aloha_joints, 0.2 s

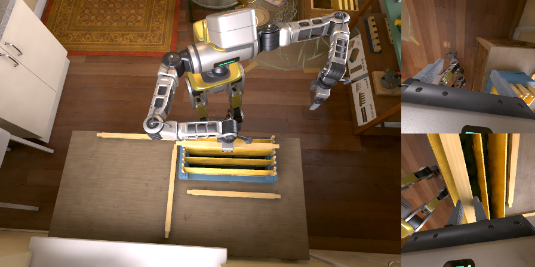R joints 92 32 -87 105 -87 94 3, 415 -94 209, 0 -1 -100, 94 -34 0, 24. L joints 120 85 -106 122 -80 100 -82, 329 361 250, 0 0 -100, 87 -50 0, 110. Torso joints 453. Base. Camera 701 -254 1293, -33 6 -94, 29 96 -5
[2.092, 1.481, -1.850, 2.128, -1.402, 1.751, -1.435, 1.00, 1.609, 0.560, -1.514, 1.838, -1.525, 1.639, 0.053, 0.22, 0.453, 0.000, 0.000, 0.000]

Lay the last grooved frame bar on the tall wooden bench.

[2.090, 1.482, -1.852, 2.129, -1.405, 1.747, -1.437, 1.00, 1.617, 0.718, -1.521, 1.965, -1.505, 1.633, 0.023, 0.00, 0.454, 0.000, 0.000, 0.000]
